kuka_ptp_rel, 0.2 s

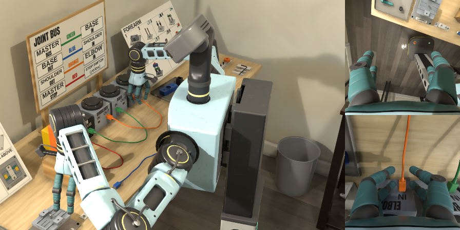R joints 45 82 -57 78 87 -78 -81, 417 -562 49, -1 0 -100, 25 97 0, 28, tips 18 -22 131, 19 22 131, -19 23 131, -19 -23 131. L joints 114 88 -79 130 -65 116 -43, 303 329 312, 0 0 -100, 0 -100 0, 112, tips 19 66 131, 19 -66 131, -19 -66 131, -19 66 131. Torso joints 682. Base. Camera -185 1251 1221, 20 -81 -55, -97 -25 2

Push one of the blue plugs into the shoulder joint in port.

R: PTP_REL {A1 0.09, A2 1.28, A3 0.20, A4 1.85, A5 0.03, A6 -0.38, A7 1.37}
R: GRIP(28.4)
L: PTP_REL {A1 0.00, A2 0.06, A3 0.00, A4 0.03, A5 -0.01, A6 -0.01, A7 -0.03}
